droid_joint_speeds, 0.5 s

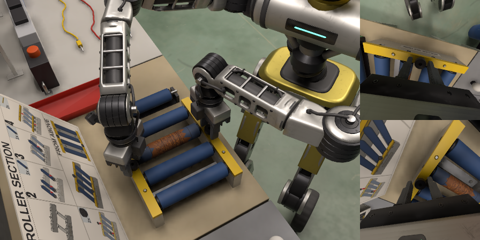R joints 109 38 -122 81 -71 73 111, 521 -242 91, 0 0 -100, -96 -26 0, 39. L joints 87 -10 -89 87 86 -92 -111, 328 -136 90, 0 0 -100, 46 89 0, 39. Torso joints 404. Camera 803 134 842, -48 -37 -79, -55 83 -5

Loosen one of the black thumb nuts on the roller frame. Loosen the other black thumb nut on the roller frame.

[-0.01, -0.01, -0.03, 0.00, 0.01, -0.03, 0.46, 0.82, -0.02, 0.00, -0.02, 0.00, -0.02, 0.02, -0.49, 0.82, 0.011]
